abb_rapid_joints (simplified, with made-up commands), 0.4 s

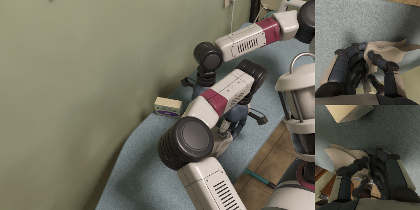R joints 145 37 67 102 -54 -71 143, 591 -110 908, -12 28 -95, 0 -96 -28, 1, tips 0 -8 142, 23 8 145, 0 11 146, -23 8 145. L joints 145 -13 79 84 -67 -93 1, 504 -113 908, 10 28 -95, 0 96 28, 2, tips 0 9 143, 23 -9 145, 0 -11 146, -23 -9 146. Torso joints 69. Camera 191 434 1796, 49 -43 -76, -75 -65 -11
T_ROB_R: MoveAbsJ [145.1,37.5,67.2,101.5,-54.1,-71.3,143.2], v10, fine, tool0;
T_ROB_R: g_MoveTo 1.1;
T_ROB_R: Set_thumb [0.0,-7.6,142.2];
T_ROB_R: Set_index [23.0,8.1,144.6];
T_ROB_R: Set_middle [0.0,11.1,145.9];
T_ROB_R: Set_ring [-23.0,8.1,145.2];
T_ROB_L: MoveAbsJ [144.6,-13.0,78.9,84.3,-66.5,-93.3,0.8], v10, fine, tool0;
T_ROB_L: g_MoveTo 2.1;
T_ROB_L: Set_thumb [0.0,9.1,143.1];
T_ROB_L: Set_index [23.0,-9.1,145.4];
T_ROB_L: Set_middle [0.0,-10.7,146.5];
T_ROB_L: Set_ring [-23.0,-8.7,145.7];
Set_torso [68.8];

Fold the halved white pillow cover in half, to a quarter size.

T_ROB_R: MoveAbsJ [145.4,38.9,67.2,101.8,-55.1,-73.1,142.8], v40, fine, tool0;
T_ROB_R: g_MoveTo 0.0;
T_ROB_R: Set_thumb [0.0,-5.0,141.2];
T_ROB_R: Set_index [23.0,7.1,144.6];
T_ROB_R: Set_middle [0.0,8.8,145.3];
T_ROB_R: Set_ring [-23.0,7.7,145.1];
T_ROB_L: MoveAbsJ [144.1,-14.7,79.6,82.1,-67.0,-92.9,0.8], v40, fine, tool0;
T_ROB_L: g_MoveTo 0.0;
T_ROB_L: Set_thumb [0.0,1.8,139.8];
T_ROB_L: Set_index [23.0,-6.1,144.0];
T_ROB_L: Set_middle [0.0,-5.8,144.1];
T_ROB_L: Set_ring [-23.0,-5.1,144.5];
